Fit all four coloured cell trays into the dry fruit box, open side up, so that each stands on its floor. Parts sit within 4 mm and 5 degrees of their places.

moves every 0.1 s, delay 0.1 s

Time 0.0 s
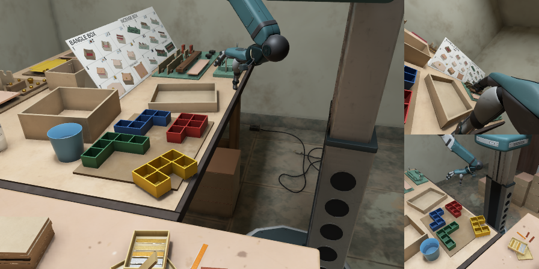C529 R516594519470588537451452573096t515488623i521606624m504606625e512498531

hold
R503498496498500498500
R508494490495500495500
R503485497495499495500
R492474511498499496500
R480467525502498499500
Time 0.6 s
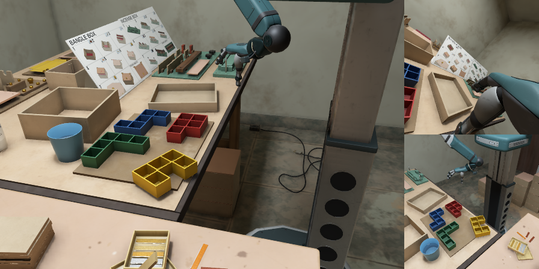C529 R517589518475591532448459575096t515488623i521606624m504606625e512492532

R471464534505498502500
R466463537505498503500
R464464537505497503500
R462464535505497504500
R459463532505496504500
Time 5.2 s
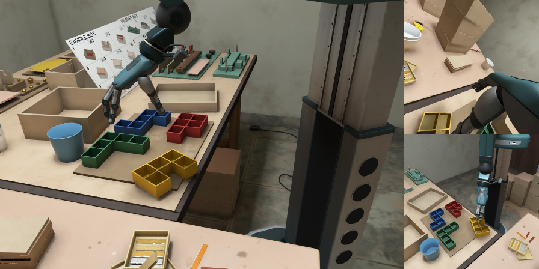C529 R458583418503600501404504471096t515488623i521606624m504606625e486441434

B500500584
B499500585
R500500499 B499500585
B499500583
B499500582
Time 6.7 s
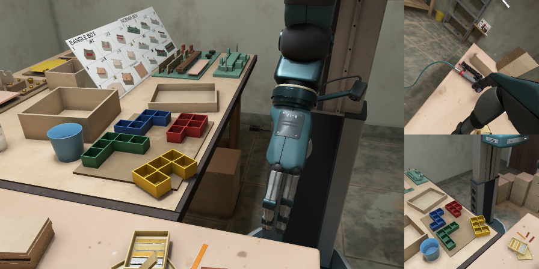C529 R530583344501600503459504409096t515488623i521606624m504606625e538441375

B499500539
B499500533
B500500527
B500500521
B500500515
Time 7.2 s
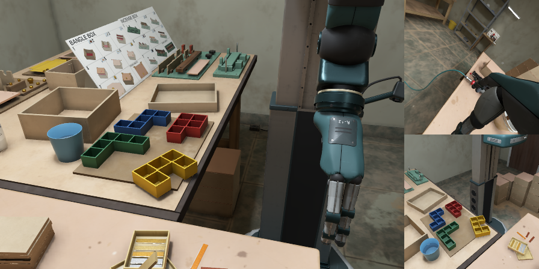C529 R545583339501600503471504404096t515488623i521606624m504606625e550441371

R499500500 B500500508
B499500501
B494500492
B487500480
B479501469
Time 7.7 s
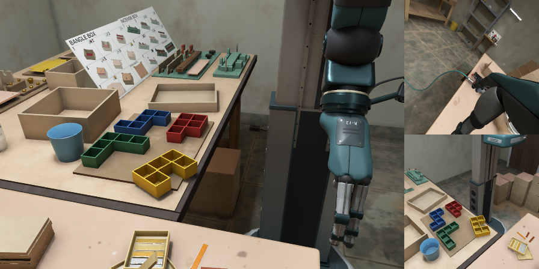C529 R545583342501600504471504404096t515488623i521606624m504606625e551442374

R500499503 B472501459
R499499502 B466501451
B461502442
B456503434
B451503430
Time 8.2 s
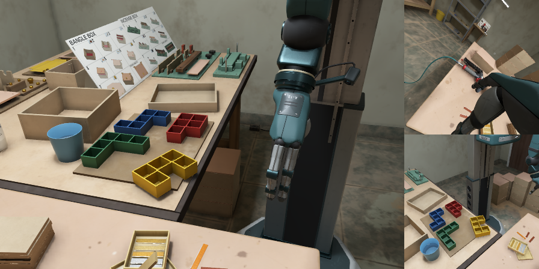C529 R530583365501600503455504411096t515488623i521606624m504606625e542441392

B448503427
B447504423
B447504421
R499500500 B448504424
B449504427
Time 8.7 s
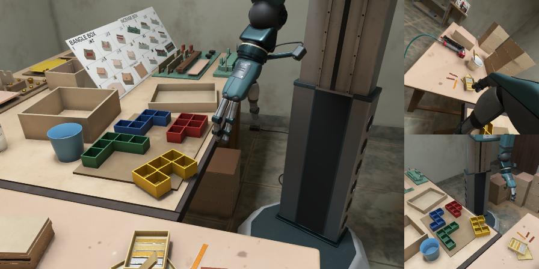C529 R515583409502600503431504428096t515488623i521606624m504606625e535441431

B451503431
B455503437
B460503442
B466502451
R500501499 B473502462
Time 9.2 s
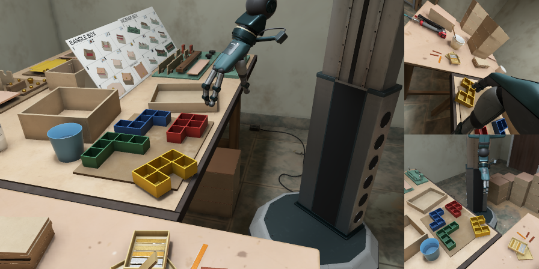C529 R513583450503600502415503447096t515488623i521606624m504606625e538441467

B480501472
B487501482
R499500499
R499500499
hold
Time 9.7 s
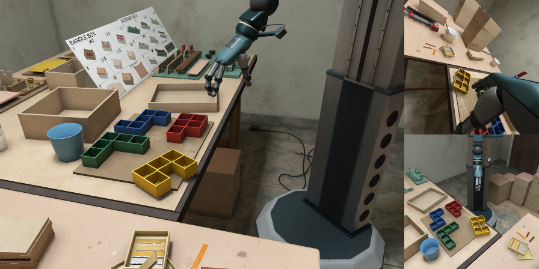C529 R515583461503600502412503453096t515488623i521606624m504606625e542441479

hold
hold
hold
hold
hold
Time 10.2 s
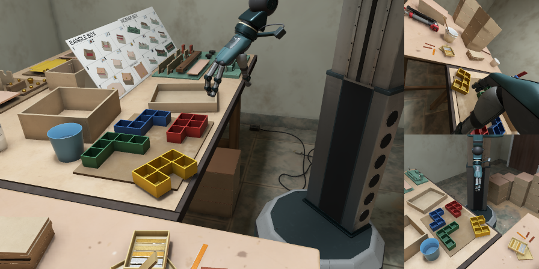C529 R515583461503600502412504454096t515488623i521606624m504606625e541441479

hold
hold
R500502500
R500507500e500507500
R500513500e501513500
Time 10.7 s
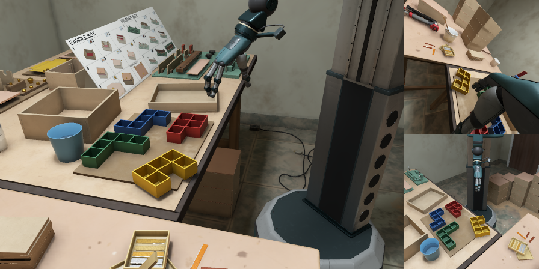C529 R515584461503600502411504454096t515488623i521606624m504606625e541442479

R500518500e501518500
R500522500e499522500
R500526500e498526499
R500526500e498525499
R500522500e499522500
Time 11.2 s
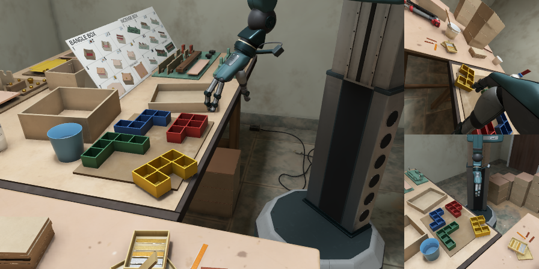C529 R515596461503600502411504454096t515488623i521606624m504606625e541453479

R500518500e500518500
R500517500e501517500
R500519501e500519500
R501519501e500519500
R500518500e500518500
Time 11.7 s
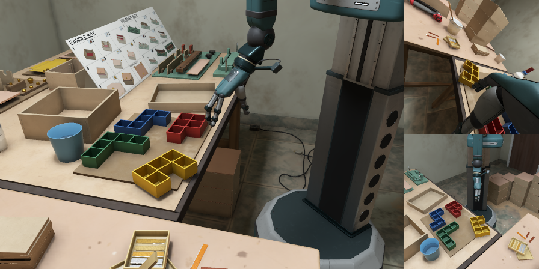C529 R515608461503600502411504454096t515488623i521606624m504606625e541466479

R500518500e501518500
R500521500e500521500
R500522500e500522500
R500520500e500520500
R500518500e500518500
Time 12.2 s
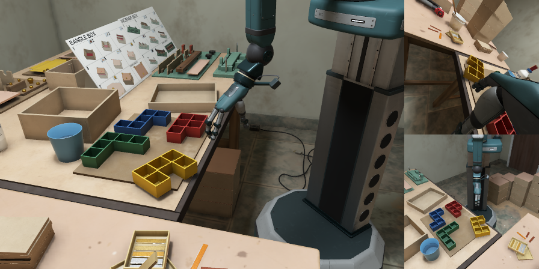C529 R515618461503600502411504454096t515488623i521606624m504606625e541475479

R500518500e500518500
R500518500e500518500
R500517500e501517500
R500518500e501518500
R500517500e501518501
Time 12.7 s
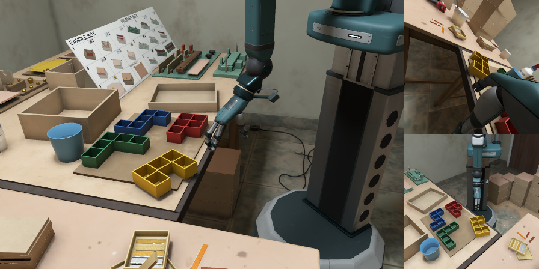C529 R515629461503600502412504454096t515488623i521606624m504606625e541487479

R500513500e502513501
R500507500e501507501
R500502500
hold
hold
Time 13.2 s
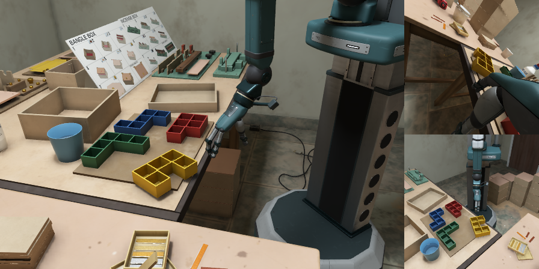C529 R515632461503600502412504454096t515488623i521606624m504606625e541490479

hold
R500489500t500504501i500496501m500495500
R500476500t500511501i500488501m500488500
R499465501503497500500i500487501m500488500
R498461503506492500500t500513500i500488500m500488500
R495474506512484501500t500512500i500489500m500488500
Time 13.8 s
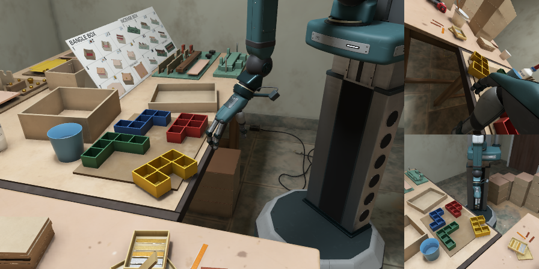C529 R514620462503600505413505450081t515498624i521593626m504595625e548477483

R491491508517477501500t500513500i500489500m500488500
R489500510518474500500t500513500i500489500m500488500
R490501511518473500500t500512500i500489500m500488500
R491501512517472500500t500510500i500488500m500488500
R491501512516472500500t500509500i500488500m500488500
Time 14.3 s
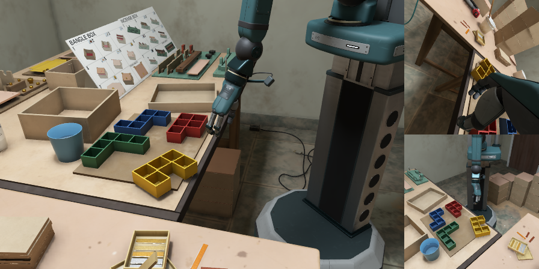C529 R510616467494595531439521424049t515515624i521579626m504579625e549474485

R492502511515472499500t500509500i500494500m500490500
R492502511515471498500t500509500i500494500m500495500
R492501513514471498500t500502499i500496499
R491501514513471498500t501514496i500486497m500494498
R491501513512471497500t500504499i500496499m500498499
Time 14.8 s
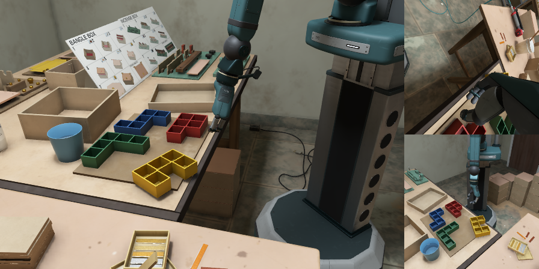C529 R505616474473583548485546413024t515527624i521566626m504566625e547475487

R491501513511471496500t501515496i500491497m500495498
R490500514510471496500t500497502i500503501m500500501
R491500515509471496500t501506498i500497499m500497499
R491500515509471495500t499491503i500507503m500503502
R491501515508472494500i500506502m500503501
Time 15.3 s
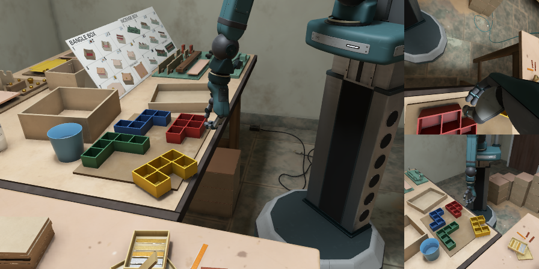C529 R499616481450575542538563433009t516536622i521558624m504562624e544478490

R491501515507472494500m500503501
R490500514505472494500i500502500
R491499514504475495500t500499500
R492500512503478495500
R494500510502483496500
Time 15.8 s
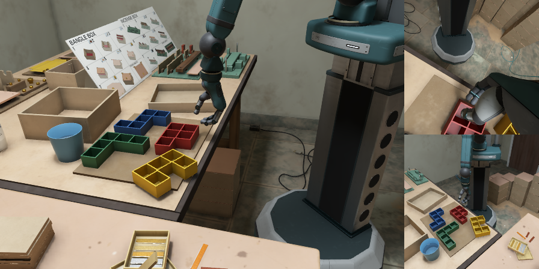C529 R494617488441577524569563465020t515529625i521564625m504565625e542479494

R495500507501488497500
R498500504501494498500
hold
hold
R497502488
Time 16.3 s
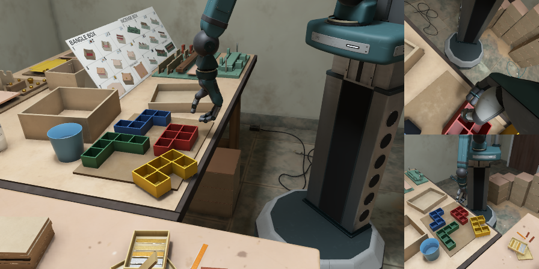C529 R492617491442580514578560481020t515529624i521564625m504565625e540480496

R493504475
R491506465500501500500
R491508461
R493516469
R496524481
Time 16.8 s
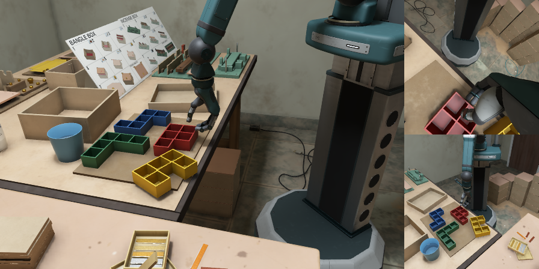C529 R488619477442580515577560480020t515529624i521564625m504565625e540486488

R498526491
R500522496
R500513499
hold
hold
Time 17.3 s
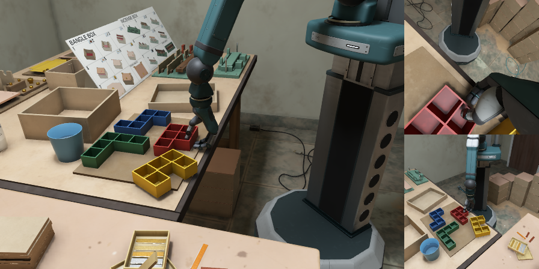C529 R487631471442580515577560480020t515529624i521564625m504565625e537496484

R500500501500501500500
R500500500
hold
Rt500505500i500495500m500496500
hold
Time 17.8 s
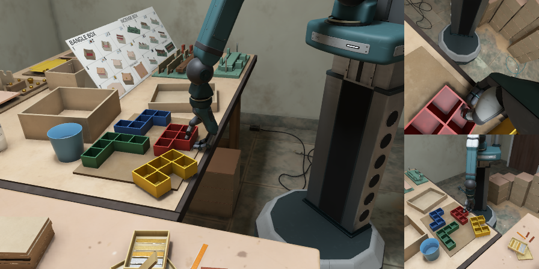C529 R487631471442580516577560479019t515529624i521564625m504564625e537496484

Rt500505500i500495500m500495500
Rt500505500i500495500m500495500
Ri500495500m500495500
Rt500499500i500494500m500495500
Rt501508498i500495498m500498499
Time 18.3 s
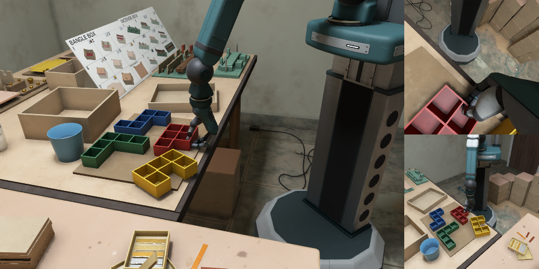C529 R487631471442580516577560479009t515534625i521557626m504558626e537496484

Rt503524490i499486493m500494496
Rt505538481i498478488m500491494
Rt505536479i498477487m501489493
Rt505532482m501488495
Rm501488494
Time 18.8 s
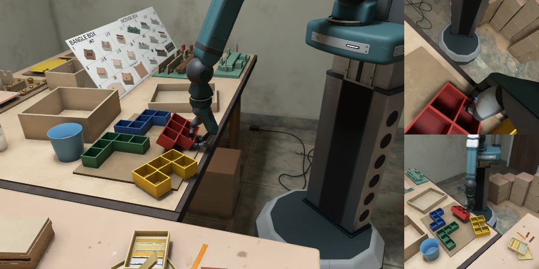C529 R487631471442580516577560479000t516542622i521553624m504555623e537496484

Ri498477487
hold
hold
R500488500
R499475501
R498464501500505500500
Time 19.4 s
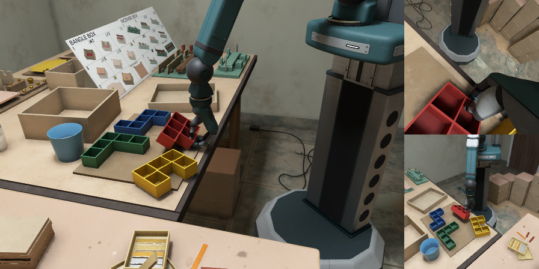C529 R487627471442580516577560479000t516542622i521553624m504555624e538492484

R497460502500512500500
R493473504500523500500
R490490506500532500500
R488499506500536500500
R488501506500537500500
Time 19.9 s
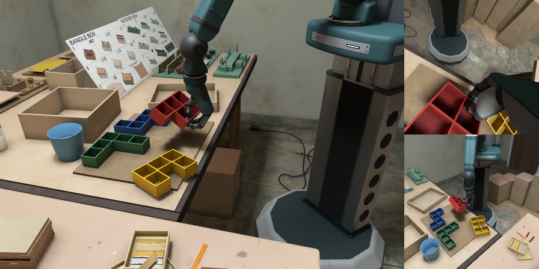C529 R484614474452580537563560451000t516542622i521553624m504555624e540487487

R488501507500537500500
R488501508500537500500
R488500508500537501500
R487499508500537501500
R488499509500538501500
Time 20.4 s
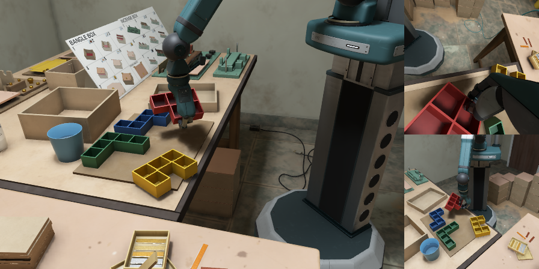C529 R478614479487580559516560422000t516542622i521553624m504554624e535493490

R488500509499538502500
R488500510497536506500
R489500511495535511500
R490498513493534514500t504531483
R490498513491532516500
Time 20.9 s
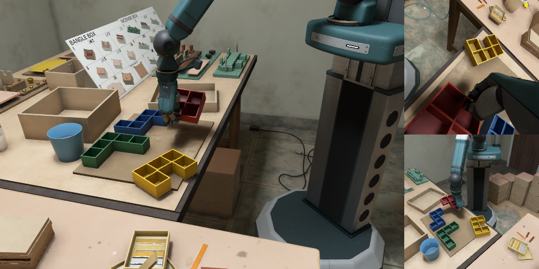C529 R474615484517583553462555426000t516542622i521553624m504554624e534493495

R490498513489531518500
R491499512488530517500
R493505511488526515500
R495513509490520512500
R498519506494511507500
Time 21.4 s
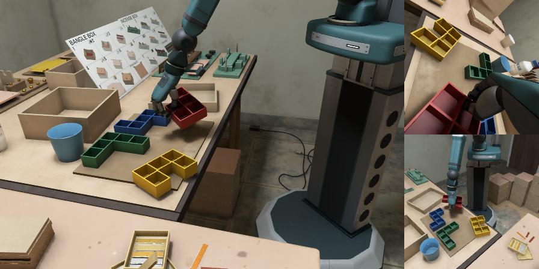C529 R468615489513596524414523455000t515542622i521553624m504554624e536486502

R500520503498504502500
R501512501
R501504500
hold
hold
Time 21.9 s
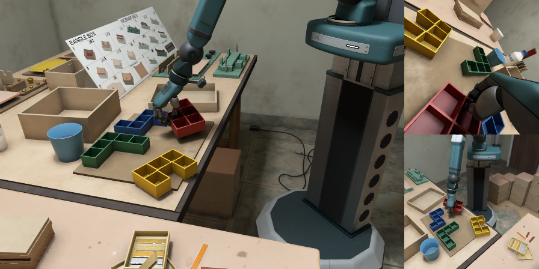C529 R468623490510598518408516464000t515542622i521553624m504554624e533491502

R500508501499501505500
R501515502498502509500
R502518502498501507500
R501515502
R501509501
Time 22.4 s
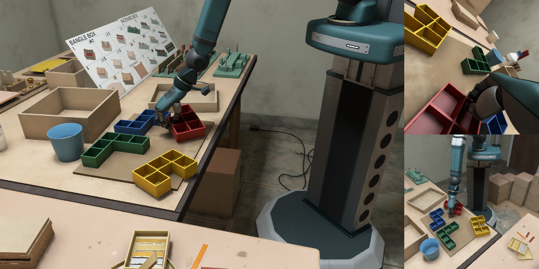C529 R468629491501599515407506465000t515542622i521553624m504554624e531496502

R500503501500500500500
hold
hold
R500501501t503524489i498483492m500491495
Rt501508497i499494498m500497499
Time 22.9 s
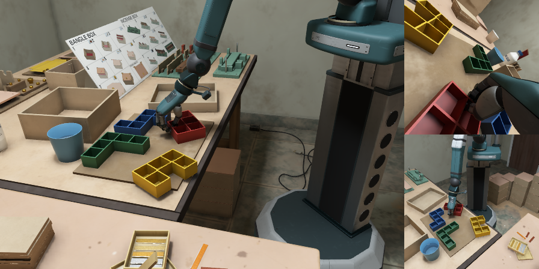C529 R468630491501599515407506465000t515542622i521553624m504554624e531497502

Rt500499500i499501500m500501500
Rt500497500i499503500m500504500
Rt500496500i500505500m500505500
Rt500487501i500513501m500513501
Ri499514501m500510501
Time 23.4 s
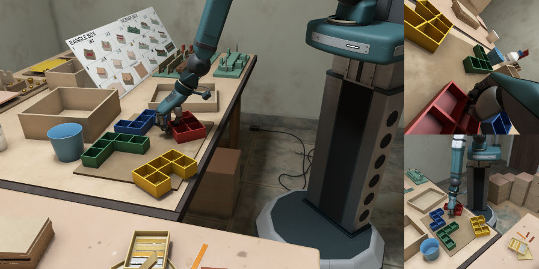C529 R468631491501599515407506465005t515537623i522557624m504559624e531497502

Ri499509501
hold
hold
R500498500
R500490500
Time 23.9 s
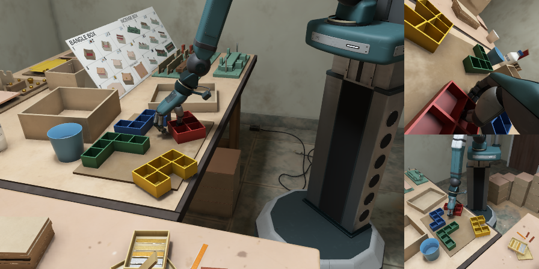C529 R468630491501599515407506465026t515526624i521568625m504568625e531497503

R502480501
R509474504501499501500
R516474508
R524483512502498502500
R530494515503497502500
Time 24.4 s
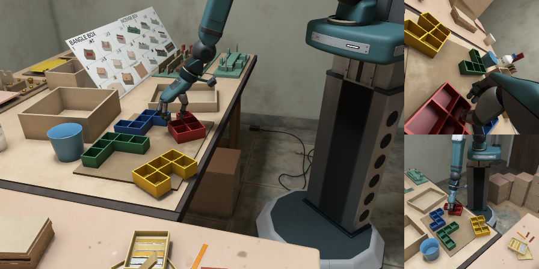C529 R475619494498598517407504463026t515526624i521568625m504568625e536485504

R527500514503498502500
R520500511502499502500
R511500507
hold
hold
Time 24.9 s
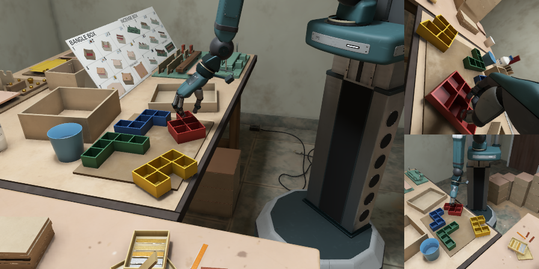C529 R484619499495598520408503461026t515526624i521568625m504568625e538482506

R500500500
Rt500493501i500507500m500507501
R500501500501499500500t500481501i500518500m500519501
R500503499t500480500i500520500m500520500
R501505499500499500500
R501507499500499500500
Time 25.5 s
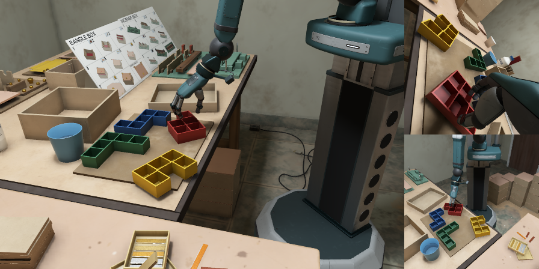C529 R484620499495598521408503460061t515509625i521585626m504585626e537482506

R501513499t500497500
R500519500
R500521500
R500519500
R500511500
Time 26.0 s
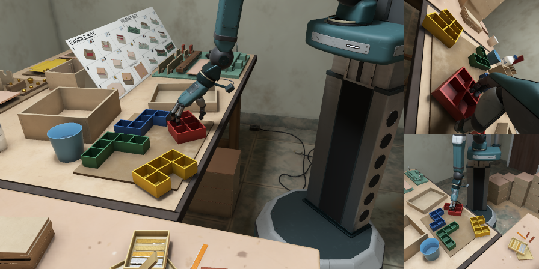C529 R484627499495598521409504460069t515505624i521589625m504589625e534489506

hold
hold
Rt500505500i500495500m500495500
hold
Rt500505500m500495500
Rt500505500i500495500m500495500
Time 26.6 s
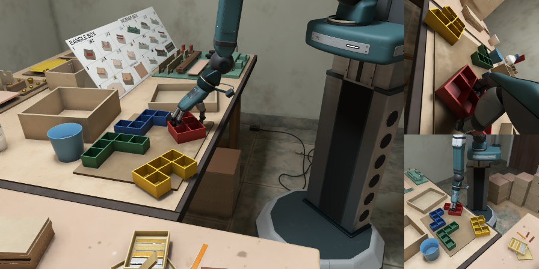C529 R484630499494598521409503460062t515508624i521585625m504585625e533491505

Rt500504500i500495500m500495500
Rt500504500i500495500m500495500
Rt500504500i500495500m500495500
Rt500504500i500495500m500495500
Rt500504500i500495500m500495500
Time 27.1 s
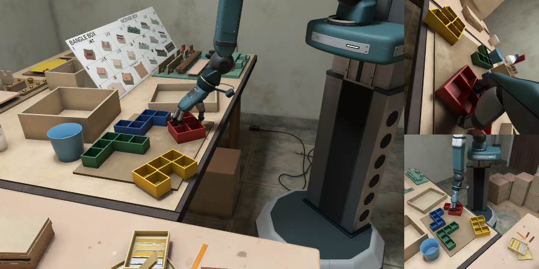C529 R484630499494598521409503460048t515514624i521577626m504577625e533491505

Rt500507499m500498499
Rt502524495i500486497m500494498
Rt503539489i499477494m500489497
Rt504542486i499473492m501486496
Rt504542486i499471492m501484496
Rt504542485i500471491
hold
Rm500484495
R500498500
